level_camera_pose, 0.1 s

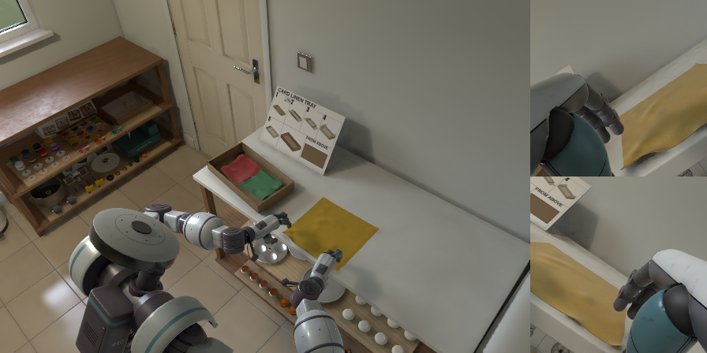R 166 1460 944, 32 84 44, 49 -54 68, 62, tips 21 17 153, 30 99 155, 6 99 154. L -20 1449 1118, 41 84 36, -64 54 -55, 62, tips 21 -17 153, 30 -99 155, 5 -99 155. Base. Camera 2293, -4 71 71, 100 6 0
R542865486532584544549446568062t500500500i500500500m500500500 L495862529541584536436554445062t500500500i500500500m500500500 B500500500

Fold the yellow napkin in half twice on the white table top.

R541867488535582544551443565067t500499500i500501500m500502500 L497867528542582538439557444067t500502500i500499500m500498500
